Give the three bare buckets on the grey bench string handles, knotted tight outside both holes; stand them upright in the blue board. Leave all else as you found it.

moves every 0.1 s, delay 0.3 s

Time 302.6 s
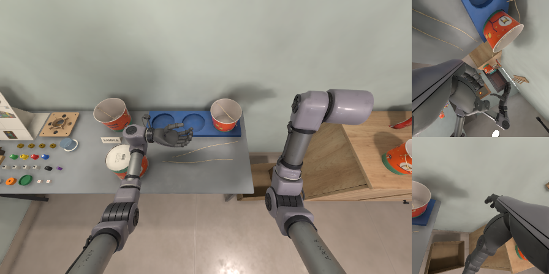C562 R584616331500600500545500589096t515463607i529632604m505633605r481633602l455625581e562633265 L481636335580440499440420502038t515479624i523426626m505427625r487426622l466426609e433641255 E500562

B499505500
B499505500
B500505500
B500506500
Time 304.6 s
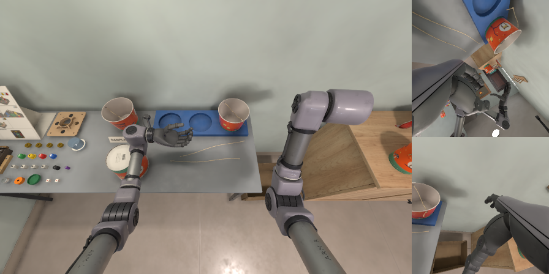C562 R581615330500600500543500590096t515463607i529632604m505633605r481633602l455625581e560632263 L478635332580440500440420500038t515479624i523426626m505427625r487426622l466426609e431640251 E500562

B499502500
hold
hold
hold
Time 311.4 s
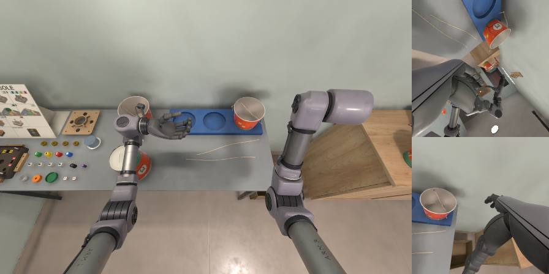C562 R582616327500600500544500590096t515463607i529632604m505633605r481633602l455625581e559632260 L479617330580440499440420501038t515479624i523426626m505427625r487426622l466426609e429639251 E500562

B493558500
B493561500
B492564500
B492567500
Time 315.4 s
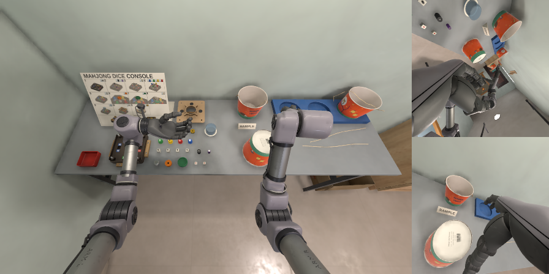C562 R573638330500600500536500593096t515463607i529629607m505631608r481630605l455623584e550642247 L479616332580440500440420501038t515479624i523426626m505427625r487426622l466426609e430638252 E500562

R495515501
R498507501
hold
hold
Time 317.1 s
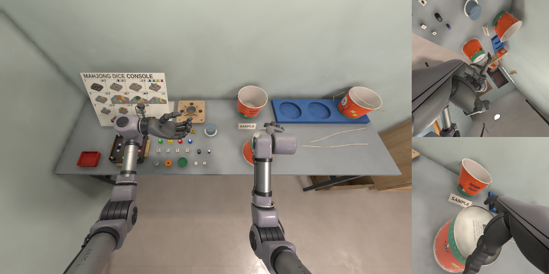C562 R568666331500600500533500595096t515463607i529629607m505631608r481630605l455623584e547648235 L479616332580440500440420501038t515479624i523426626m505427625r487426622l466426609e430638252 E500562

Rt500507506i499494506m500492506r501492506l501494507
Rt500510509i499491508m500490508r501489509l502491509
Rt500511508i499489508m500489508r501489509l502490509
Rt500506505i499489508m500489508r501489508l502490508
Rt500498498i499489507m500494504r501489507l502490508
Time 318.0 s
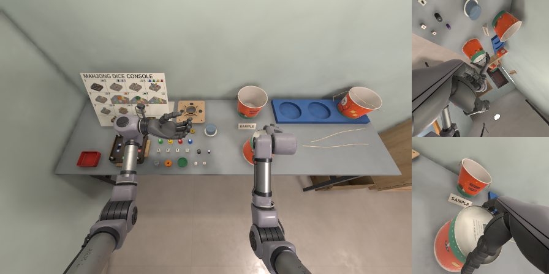C562 R569666332500600500533500595096t515470614i527615619m505617620r483612619l459607600e547648235 L479616332580440500440420501038t515479624i523426626m505427625r487426622l466426609e430638252 E500562

Rt500501501m500496502
Rm500495503r500498501l500499500
Rt500501500
hold
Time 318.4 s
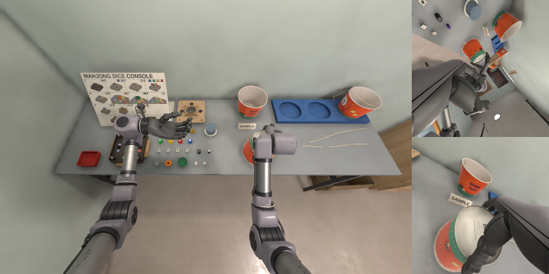C562 R568666331500600500533500595096t515476617i527618617m505619617r483614618l459607600e547648235 L479616332580440500440420501038t515479624i523426626m505427625r487426622l466426609e430638252 E500562

Rt499502501
R500500499r500499500
R500498500t499503501
R500494500
R500489500t500502501
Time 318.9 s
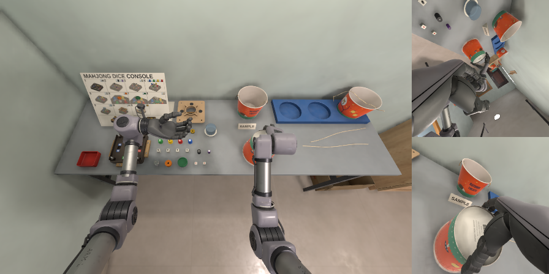C562 R569666331500600500533500595096t515474617i527615618m505617619r483612619l460603602e547648235 L479616332580440500440420501038t515479624i523426626m505427625r487426622l466426609e430638252 E500562

R500481500t500502501i500498501
R500472500t501503501i500498501l499502498
R501464500t501503501
R501460501
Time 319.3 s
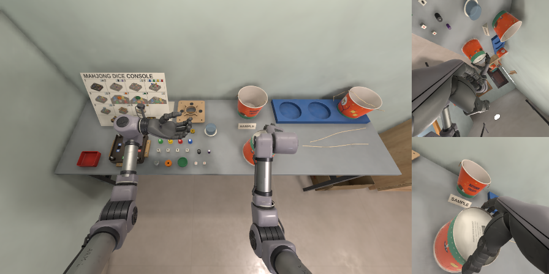C562 R569663331500600500533500595096t514476618i527615618m505615620r483611619l460603602e547647236 L479616332580440500440420501038t515479624i523426626m505427625r487426622l466426609e430638252 E500562

R500457501t500499499i500501500m500498502r500498501l501497502
R500457500t500502501i500498503m500495504r501495503l501495503
R500464500t500506503i499494505m500492505r501492503
R500481500t500510505i499490505m500490503r501490502
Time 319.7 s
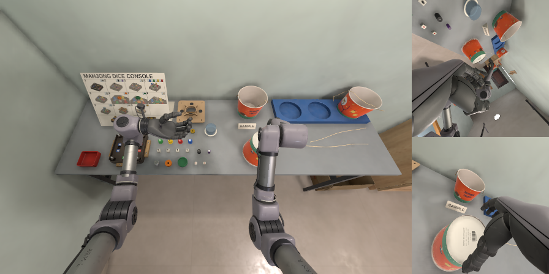C562 R569649331500600500533500595096t515479619i527613619m505614620r483611619l460603603e547644243 L479616332580440500440420501038t515479624i523426626m505427625r487426622l466426609e430638252 E500562

Rt500511505m500494502r500497501
Rt500509503i499494502m500495500r500497500
R500500500t500504502i500498501m500496500r500498500
Rm500500499r500501500l499502499
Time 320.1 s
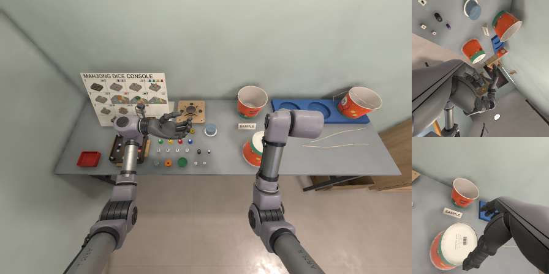C562 R569635331500600500533500595096t515485622i526606624m505604625r484602622l461598605e546640251 L479616332580440500440420501038t515479624i523426626m505427625r487426622l466426609e430638252 E500562

R500501500t500496499i500503499m500505500r499506500l499505497
R500504500t500493497i501506497m500509498r499509498l498508495
R500509500t500490495i501510495m500511496r499510496
R500513499t500487494i501511494m500511494r499511494l498510493
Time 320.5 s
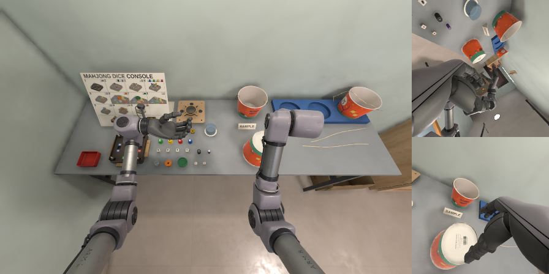C562 R569635331500600500533500595096t515491624i526603625m505602625r484602622l461599605e547640251 L479616332580440500440420501038t515479624i523426626m505427625r487426622l466426609e430638252 E500562

R500516499t500487494i501511493m500511493r499510493l497513491
R500516499t500488494i501511492m500510493r499507495l497515488
R500517500t500489492i501511491m500510492r499507494
R500517500t500489491i501511491m500510492r499509493l498510490
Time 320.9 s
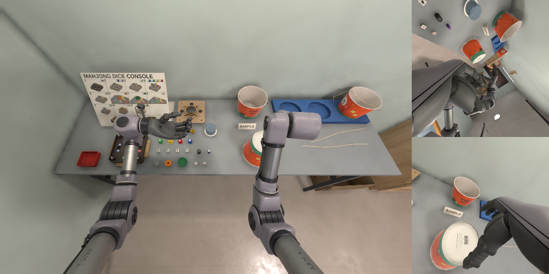C562 R569638331500600500533500595096t515482620i527612621m505613621r483613618l460603602e547641249 L479616332580440500440420501038t515479624i523426626m505427625r487426622l466426609e430638252 E500562

R500516499i501507494m500508494r499508494l499506493
R500516499t500496496m500505496r499507494l499504495
R499516500
R499517500
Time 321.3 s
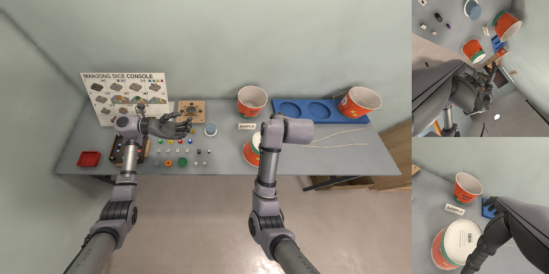C562 R569645331500600500533500595096t515467611i528625611m505626612r482623610l457618590e547643245 L479616332580440500440420501038t515479624i523426626m505427625r487426622l466426609e430638252 E500562

R500517499
R500517499
R500518500
R500518500
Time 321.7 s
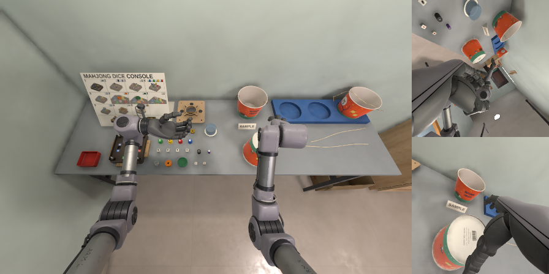C562 R568652331500600500533500595096t515463608i529629608m505630608r481630605l456621588e547645241 L479616332580440500440420501038t515479624i523426626m505427625r487426622l466426609e430638252 E500562

R500518499
R500518499
R500513500
R500509500
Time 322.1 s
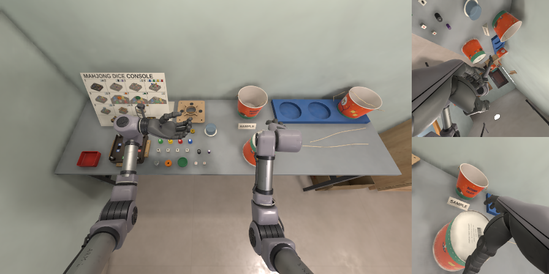C562 R568660331500600500533500595096t515463607i529629607m505630608r481630605l456621588e547647237 L479616332580440500440420501038t515479624i523426626m505427625r487426622l466426609e430638252 E500562

R500505500
hold
hold
hold
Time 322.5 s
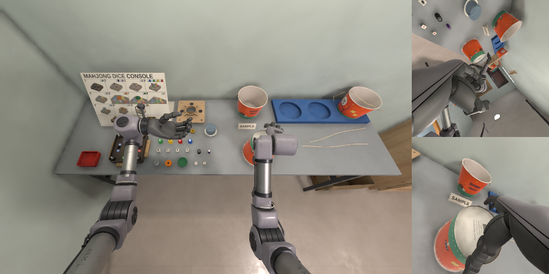C562 R568666330500600500533500595096t515463607i529629607m505630608r481630605l456621588e547648234 L479616332580440500440420501038t515479624i523426626m505427625r487426622l466426609e430638252 E500562

Rt500501500i500497502m500497502r500498502l501497504
Rt500505503i499494506m500494506r501494505l502493507
Rt500507507i499491508m500490508r501491508l502491509
Rt500511509i499489509m500489509r501490509l502490508
Rt500511507i499488508m500489508r501489508l502490508
Rt500512506i499488507m500489507r501489507l502490507
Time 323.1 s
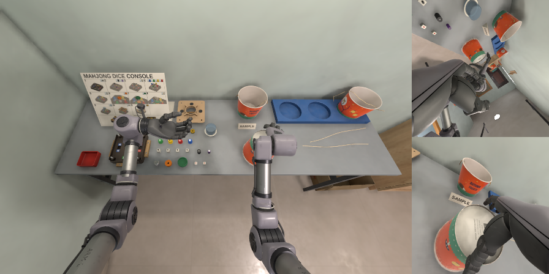C562 R568666330500600500533500595096t515465609i528625611m505627612r482626608l457616593e547648234 L479616332580440500440420501038t515479624i523426626m505427625r487426622l466426609e430638252 E500562

Rt500503502i500498500m500500499r501495503l500500501
Rt500504502i500498500m500501497
R500502499
Rt500504502i500495502m500497501r500498501l500501499
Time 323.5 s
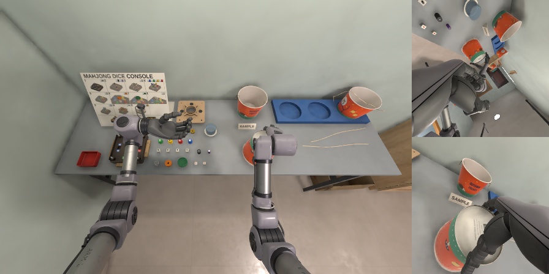C562 R569666331500600500533500595096t515473616i527616619m505617620r483613618l460604602e547648234 L479616332580440500440420501038t515479624i523426626m505427625r487426622l466426609e430638252 E500562

Rt500504502i500495503r500497502
hold
Ri500496502r500499500l500501499
Rt499504502i500496502r500498501
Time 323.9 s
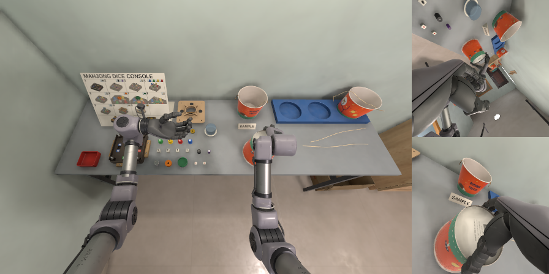C562 R569666331500600500533500595096t515475617i527616618m505618618r483612618l460605601e547648234 L479616332580440500440420501038t515479624i523426626m505427625r487426622l466426609e430638252 E500562

Ri500496502
Rt499505502i500495502m500498501r500499500
Ri500495502r500498501
Ri500495502
Ri500495502m500497501r500498501
Rt500504502i500495502r500496501
R500500500
R500499500
R500498500i501496502r500498501
R500497500
R500496500
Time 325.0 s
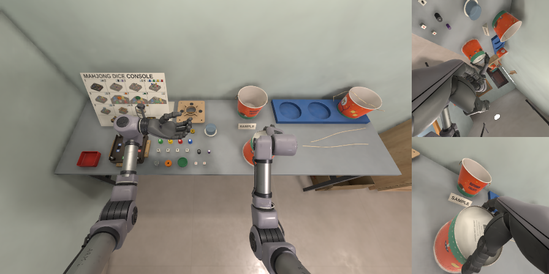C562 R569666331500600500533500595096t515475617i527615619m505616619r483611619l460602603e547648234 L479616332580440500440420501038t515479624i523426626m505427625r487426622l466426609e430638252 E500562

R500496500
R500496500i501496501r500497501
R500496500i501496501r500497501
Ri501497501r499498501
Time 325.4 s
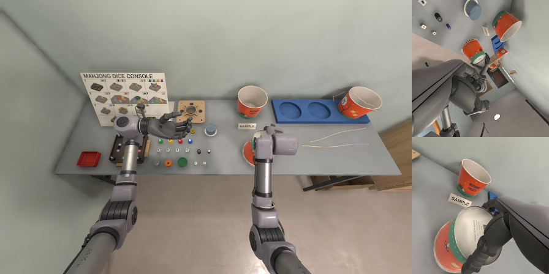C562 R569664331500600500533500595096t515476618i527615619m505616619r483611620l460602603e547648235 L479616332580440500440420501038t515479624i523426626m505427625r487426622l466426609e430638252 E500562

R500499500i501497502r499498501
Ri501497502r499498501
Ri501496501m500497501r499497501
Ri501496501r499497501
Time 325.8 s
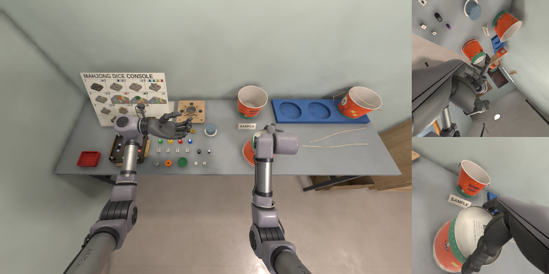C562 R569663331500600500533500595096t515476618i527615619m505616619r483611620l460602603e547648235 L479616332580440500440420501038t515479624i523426626m505427625r487426622l466426609e430638252 E500562

Ri501496501r499497501
R500498500i501497501r499497501
R500495500i501497501r499497501
R500490500i501497501r499497501
R500483500i502497501r499497501
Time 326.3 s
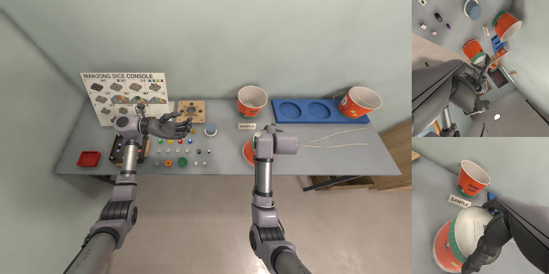C562 R569663331500600500533500595096t515476618i527614619m505616619r483610620l460602603e547648235 L479616332580440500440420501038t515479624i523426626m505427625r487426622l466426609e430638252 E500562

R500475501i502497501r499498500
R500467501i502497501r499498500
R500461500i502497501r499498500
R500456500i502498501r499497501
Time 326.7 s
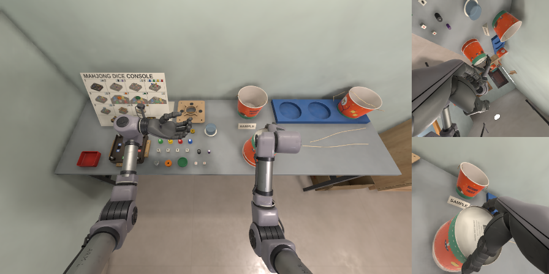C562 R569659330500600500533500595096t515477618i527613619m505615620r484610620l460603603e547647237 L479616332580440500440420501038t515479624i523426626m505427625r487426622l466426609e430638252 E500562

R500452500i502498501r499498501
R500453501i502498501r499498501
R500460500i502498501r499498501
R500471500i502498501r499498501
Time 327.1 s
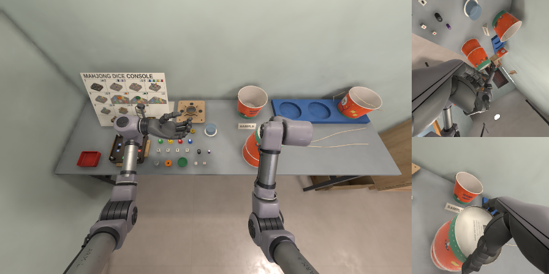C562 R569643330500600500533500595096t515477618i527613619m505615620r484609620l460603603e546643245 L479616332580440500440420501038t515479624i523426626m505427625r487426622l466426609e430638252 E500562

R500483500i502498501r499498501
R500493500i502498501m499498501r499498500
Ri502498501m499498501r499499500
Rt499507501i502494503m499494503r499497501l500499501
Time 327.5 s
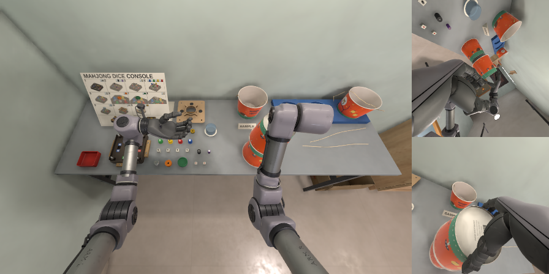C562 R569626331500600500533500595096t515478619i527613620m505614620r484609621l460603603e546636256 L479616332580440500440420501038t515479624i523426626m505427625r487426622l466426609e430638252 E500562

Ri502494503m499494503r499498501
R499500500501499500500i502494503r499497501 L501501500t500499500i500501500m500501500r500501500l500501500
R497499500502495500500i502494503m499495502r499496501 L502503501
R494499499504490500500t500504501i502495502m499496501r499497501 L505506501
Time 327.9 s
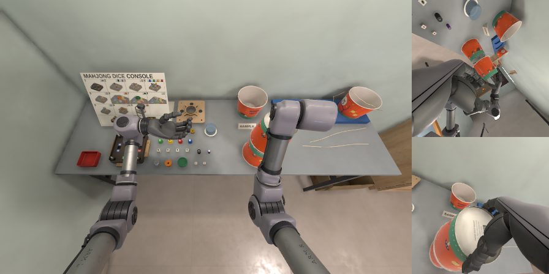C562 R569625331500600500533500595096t515480619i527612620m505613621r484609621l460603603e546635257 L479616332580440500440420501038t515479624i523426626m505427625r487426622l466426609e430638252 E500562

R490498499507483500500i502495502m499496501r499497501 L509509502
R487497498510477500500i502495502m499497501r499498501 L512513502
R485496498511474500500i502496502m499497501r499498501 L514515503
R484496498512473501500i502496501r499498501 L515516503
